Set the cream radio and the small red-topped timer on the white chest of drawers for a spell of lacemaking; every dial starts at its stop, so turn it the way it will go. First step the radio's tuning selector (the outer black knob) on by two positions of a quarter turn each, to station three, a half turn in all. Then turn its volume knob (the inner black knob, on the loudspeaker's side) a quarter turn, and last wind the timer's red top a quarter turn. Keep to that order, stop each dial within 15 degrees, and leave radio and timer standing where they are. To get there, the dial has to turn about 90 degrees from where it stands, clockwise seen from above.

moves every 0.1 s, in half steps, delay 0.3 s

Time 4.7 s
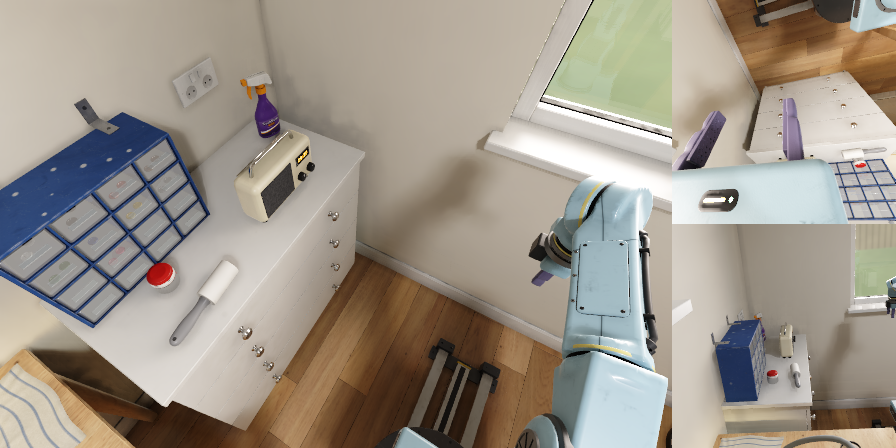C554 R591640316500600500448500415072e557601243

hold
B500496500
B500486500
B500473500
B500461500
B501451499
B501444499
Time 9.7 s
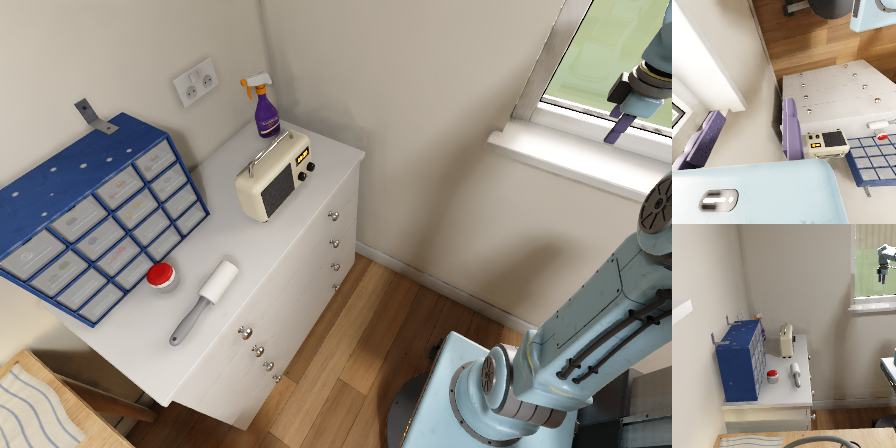C554 R619598362500600500448500415072e585559289

R479510519503502508500
R473512521503502510500
R469514525504502512500
R464518529504502515500
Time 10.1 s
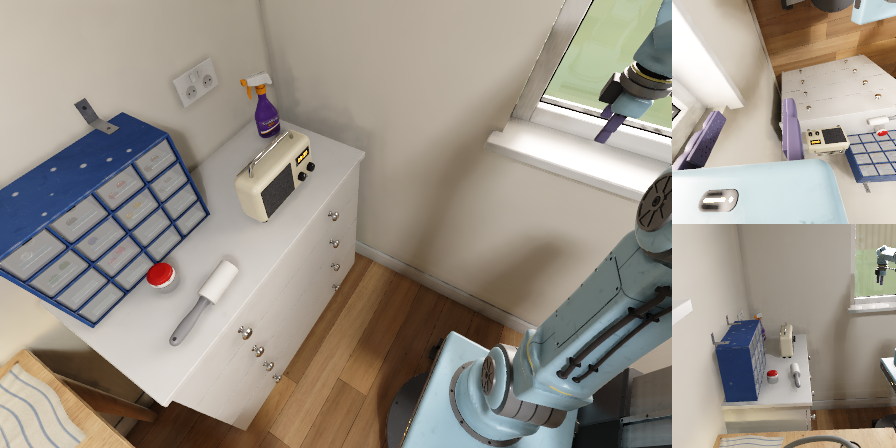C554 R616600365496600502447499415072e585559290

R458518531505502516500
R453520535504504517500
R449520536505506519500
R445520536505506522500
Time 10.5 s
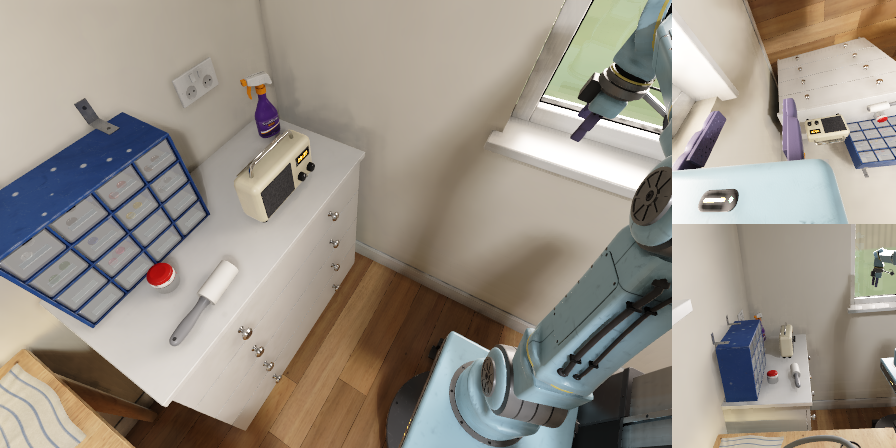C554 R608604372485599505446496416072e585559293

R437520537503508523500
R433522541503510526500
R430520541503510526500
R427520540501512527500
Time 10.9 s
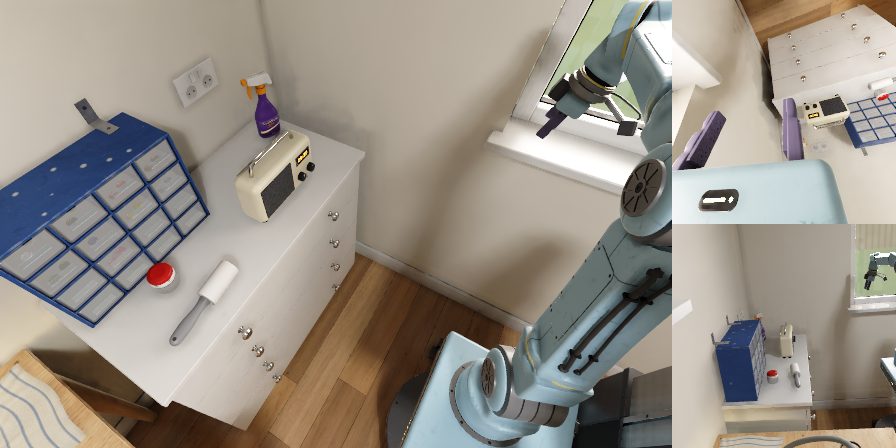C554 R595608380470595508443489418072e585560298

R424520540501514530500
R422518540499516531500
R419516539495516532500
R416514539493518533500
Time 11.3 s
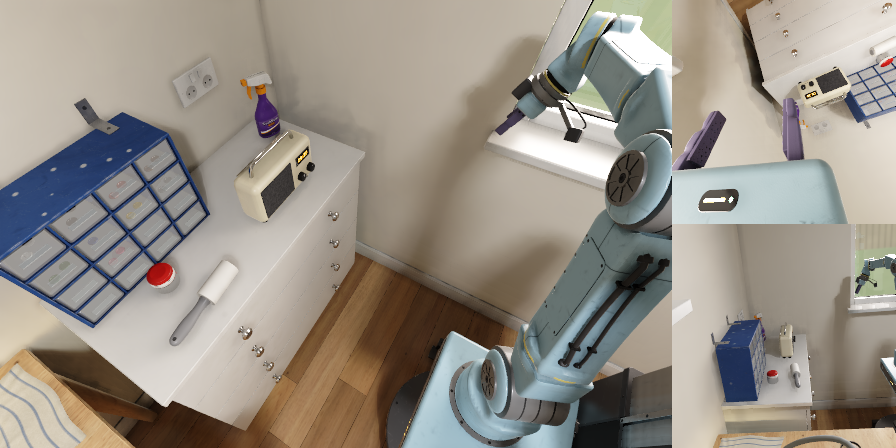C554 R579613388452587512440478424072e584561303

R420514538492522535500
R422512537489522534500
R422514537486524534500
R421514535485526535500
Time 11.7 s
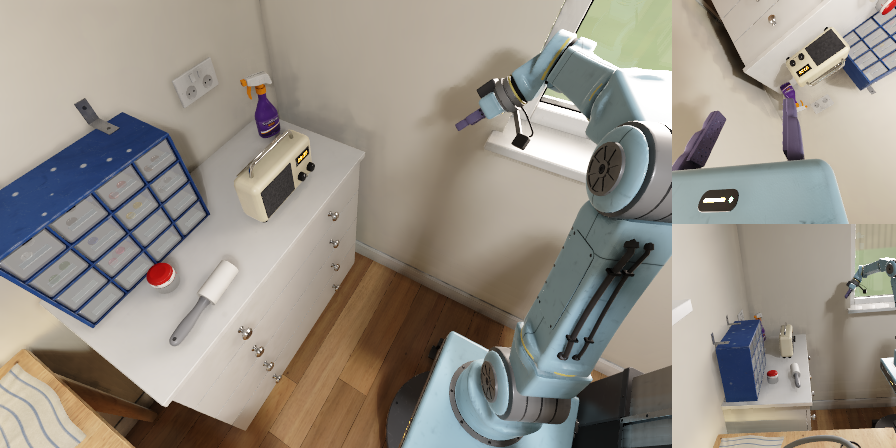C554 R561616397434573516438458434072e583563309

R422512534482526535500
R428514535481526533500e477510529
R432516534478528533500
R434518532475530533500
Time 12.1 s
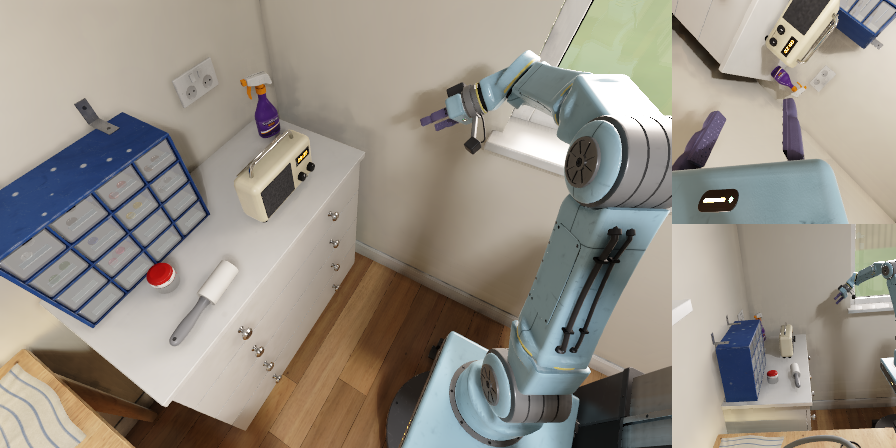C554 R543619405420557522441435452072e580566316

R438520531472530532500
R441522529471530531500
R447526527470530529500
R452528526470530529500
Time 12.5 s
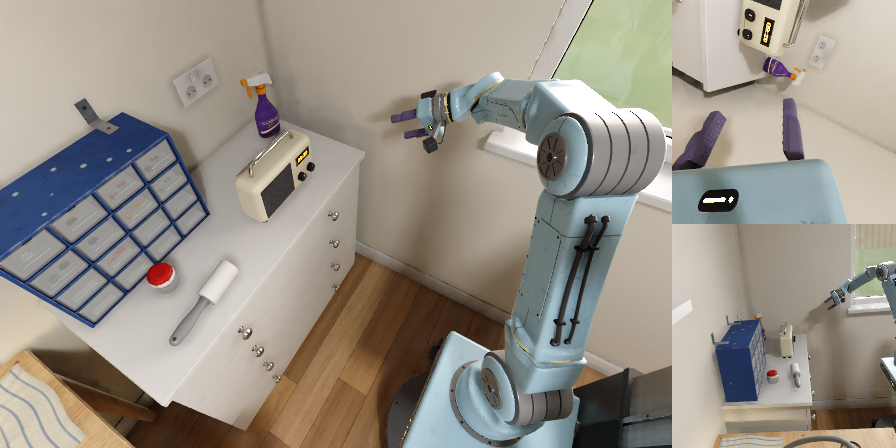C554 R529623412414541530452415478072e575568322

R456534525468530528500
R461536521467528526500
R464538519466528525500
R467540516466528522500
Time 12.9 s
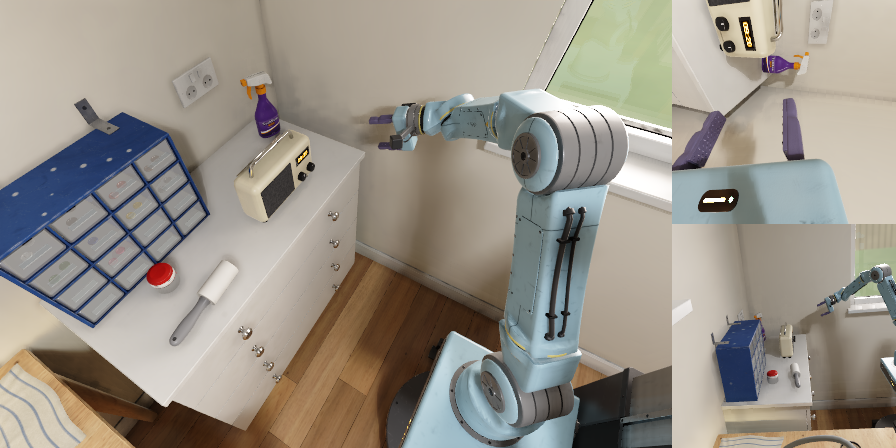C554 R518629417414531541470405509072e569572327

R470544514466528522500
R475546510468526521500
R476546509469526519500e484514515
R479546506470524517500
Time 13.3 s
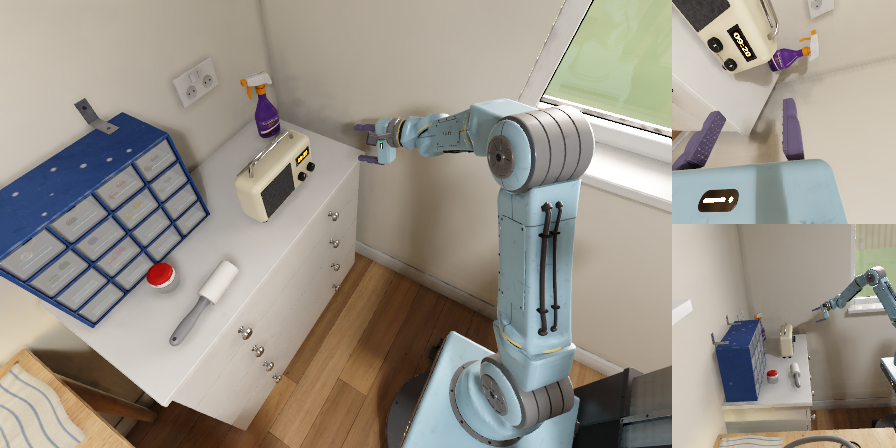C554 R510638421419528551492408538072e564575331

R481546502468524515500
R482544499471522515500
R486544498474522513500
R490542497476520512500
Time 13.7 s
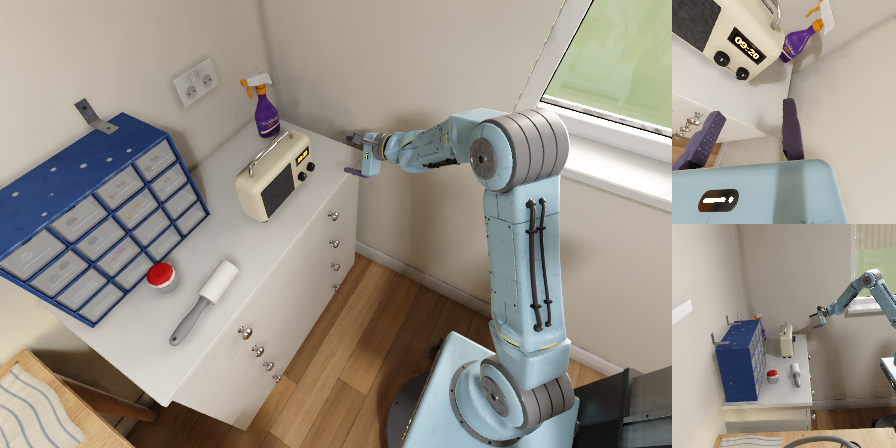C554 R506648422425531559513420558072e560578334

R491540495477518510500
R491538495479516509500
R493532495481514508500
R494528492482514507500
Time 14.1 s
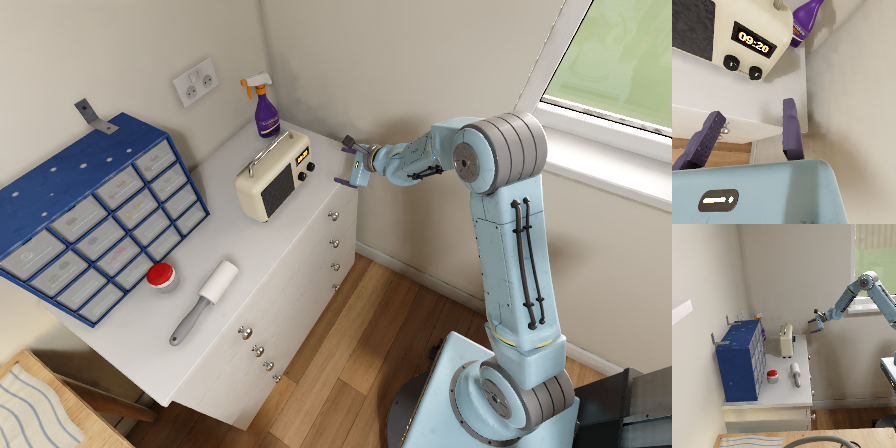C554 R503658422432536564529434569072e555581336

R495526494487512506500
R496522495488510504500e497506505
R496518495490508503500
R498512497494504502500
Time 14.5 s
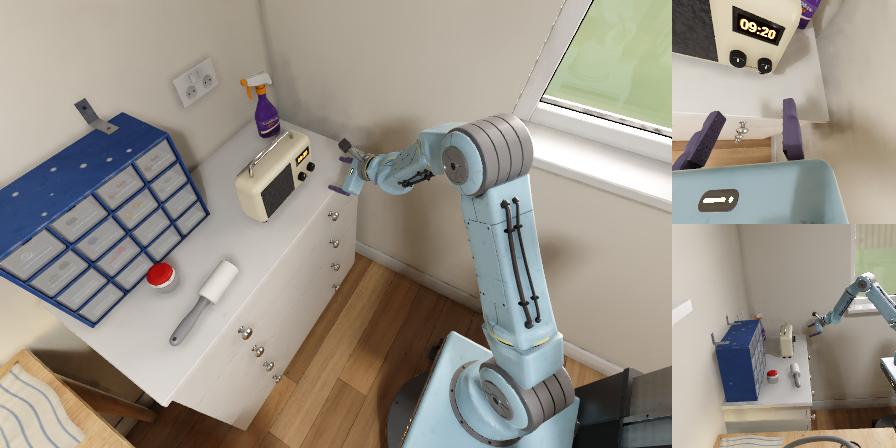C554 R501664420436541565540445573072e552582336

R498508497497502502500
hold
hold
hold
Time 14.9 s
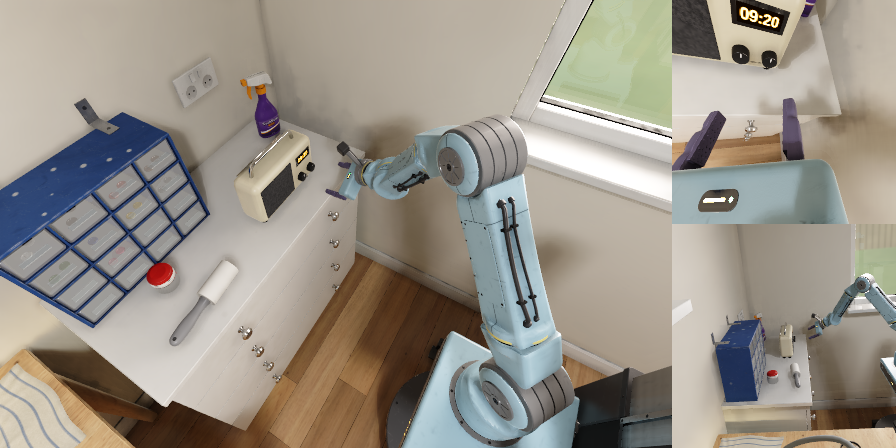C554 R501668420438543566544450574072e551583337

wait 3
R499498498
hold
R500500500
hold
R500500500500500500493
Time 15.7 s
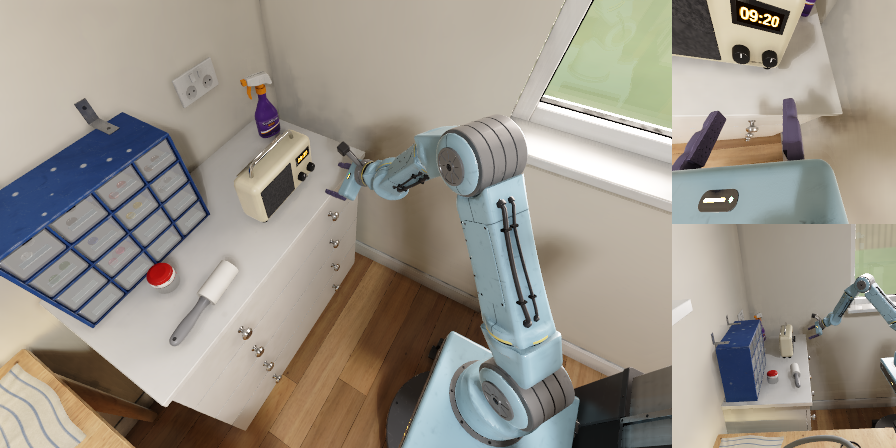C554 R501667419438543566544450574072e551583337

R495502504
R488508507500500500487
R480514513
R478514517499500498493
R479514519
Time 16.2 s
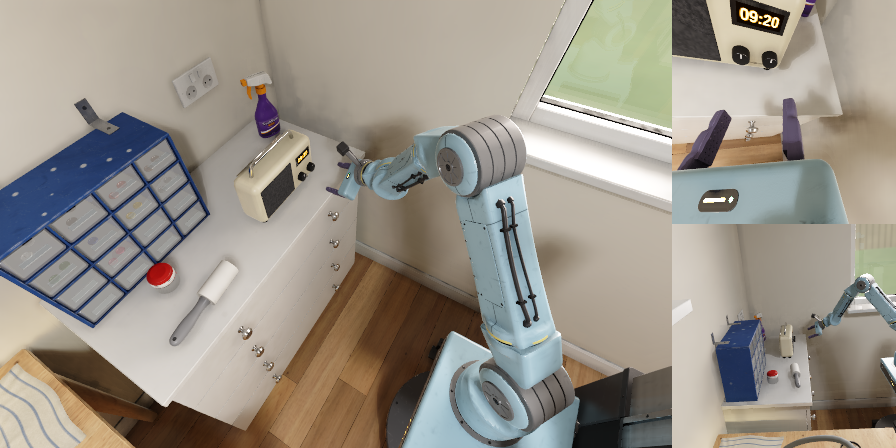C554 R500668420438543566544450574059e550584338

R478514517500500500493
R475516517
R477516519500500500493
R480516516
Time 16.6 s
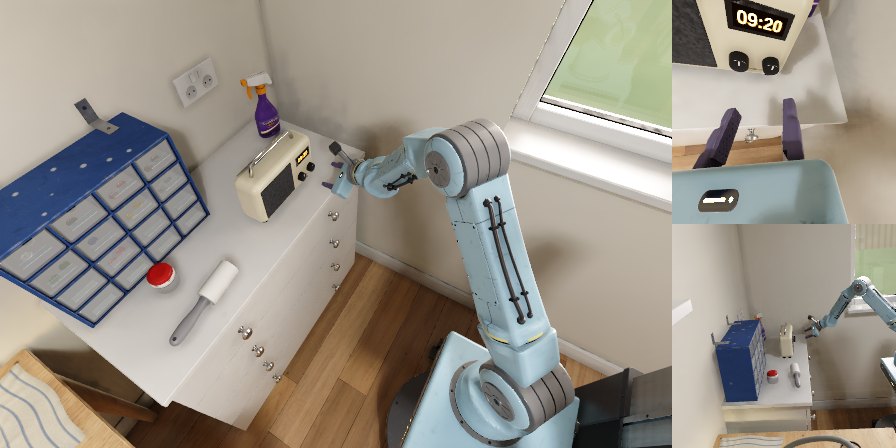C554 R495671424438544566544450575046e547588341

R483512514
R487508510
hold
hold
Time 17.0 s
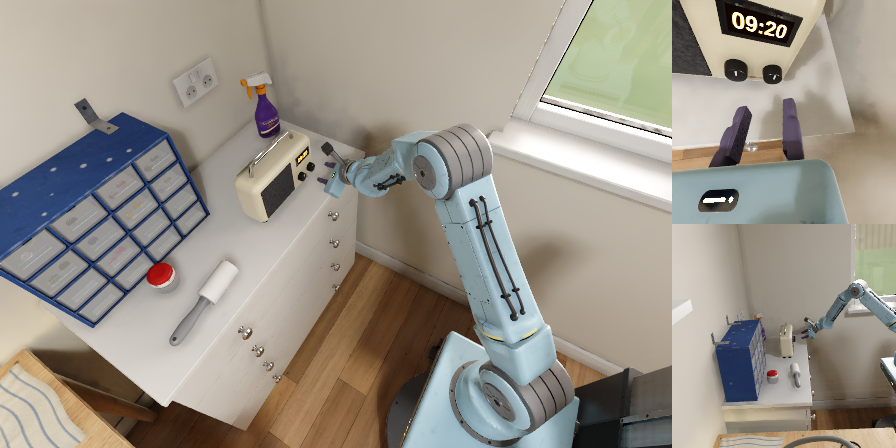C554 R490674428438544565544450575039e544592344

hold
R498502501
R497504505
R493504508
R493504508
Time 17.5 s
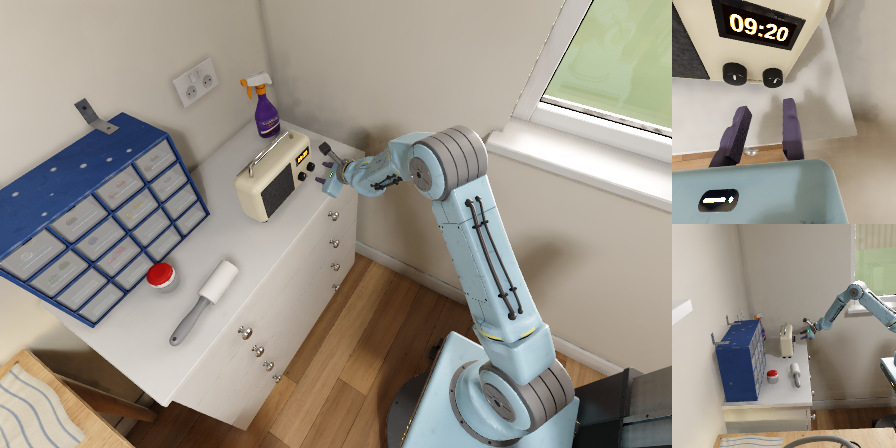C554 R489675428438544566544450575039e543593344

R493506508
R493506508
R492504506
R492504506
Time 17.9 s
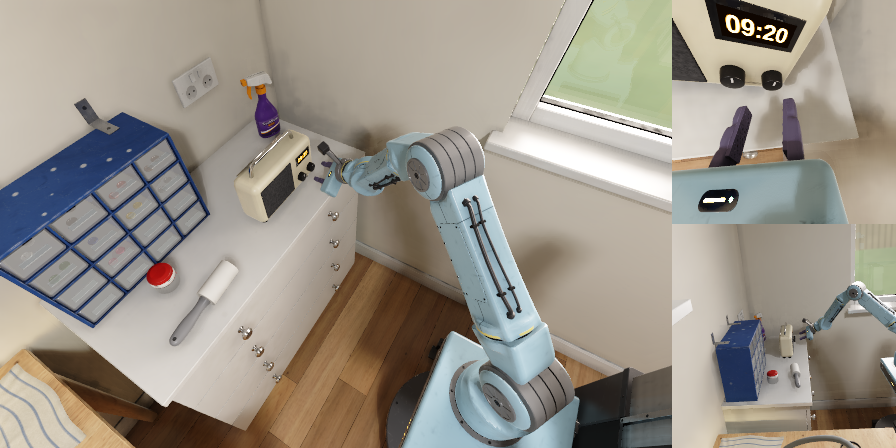C554 R488676430438544566544450575039e542595345

R492506509
R492504509
R493504508e501508507
R493504508
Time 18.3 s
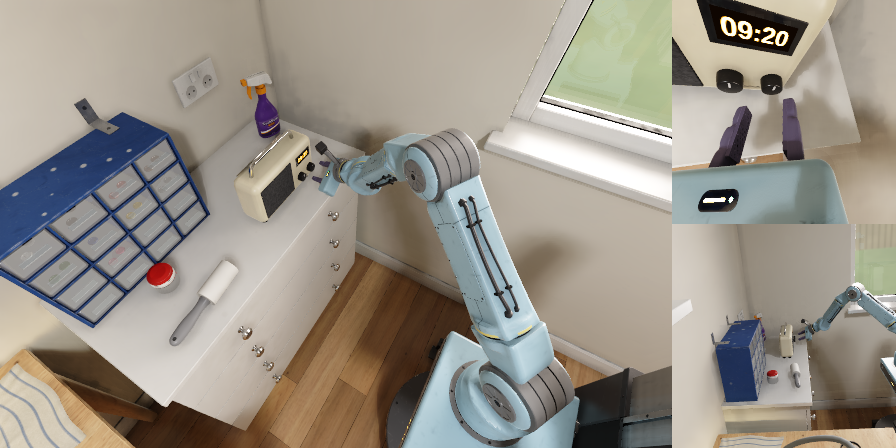C554 R486677432438544566544450575039e541597347

R495504509
R493504508
R493506508
R492506509
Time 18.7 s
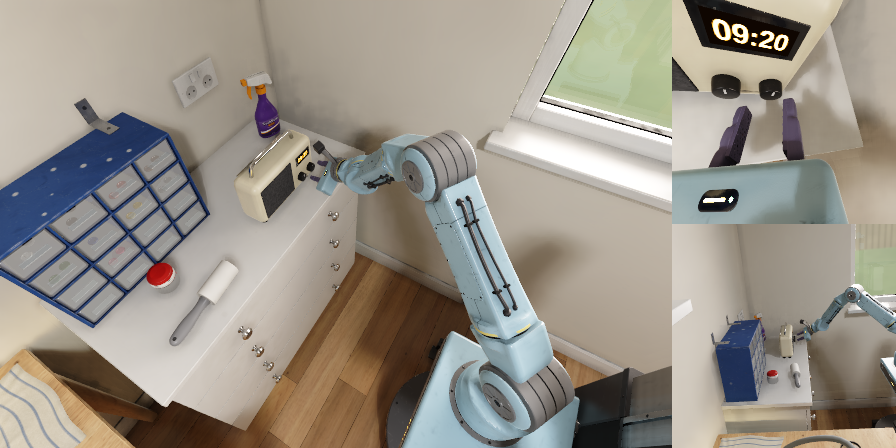C554 R485678434438544566544450575039e541598348

R493504508
R492504506
R492504506
R492504506
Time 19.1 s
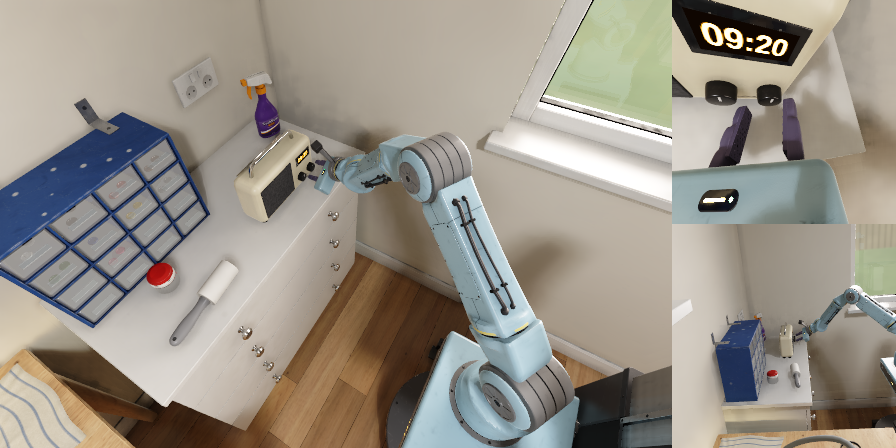C554 R483679435438544566544450575039e540600349

R493504508
R493504508
R495504507
R497502505
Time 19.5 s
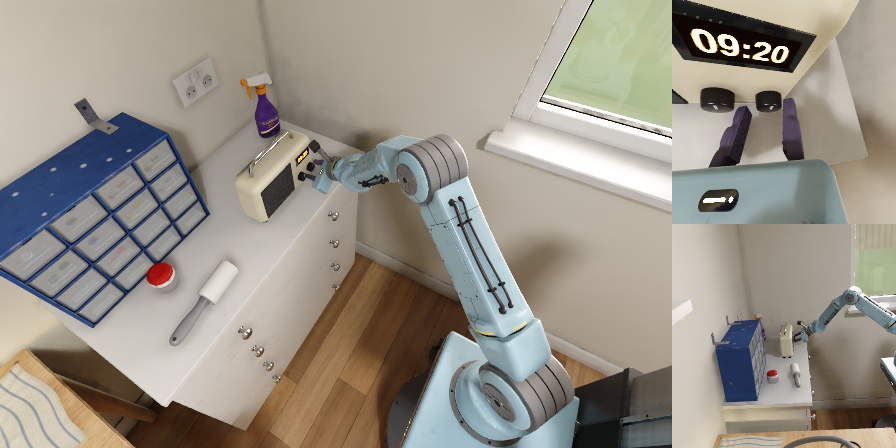C554 R481680437438544566544450575039e539602350

hold
R500500500
hold
hold
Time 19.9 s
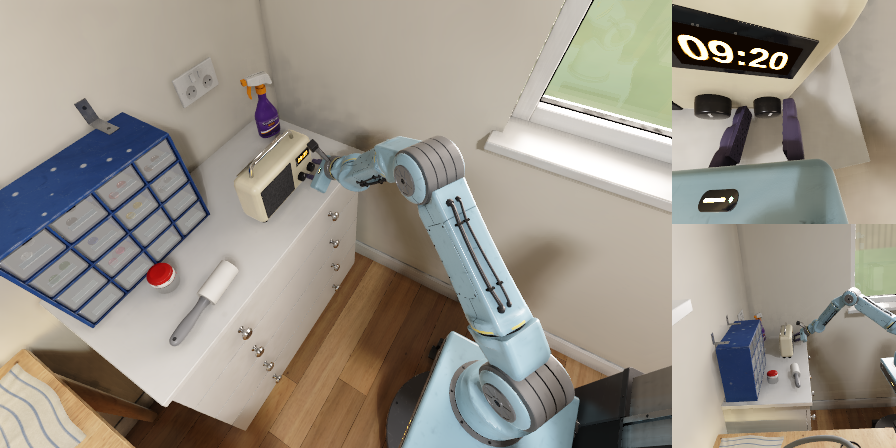C554 R480681438438544566544450575039e539603351

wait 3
R499500496500500500497
R499498493501500502493
R501496494
R500498497
R500498497
hold
